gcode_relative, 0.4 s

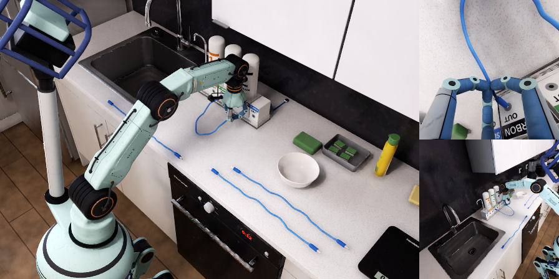R 590 67 966, 0 0 -100, 84 54 0, 1, tips 0 -8 132, 9 6 133, -7 0 131. Base. Camera -201 -886 2080, 41 58 -71, 81 -58 0

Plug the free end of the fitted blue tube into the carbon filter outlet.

G91 G1 X-2.3 Y0.3 Z-0.3 A0.0 B0.0 C0.0 S0.0
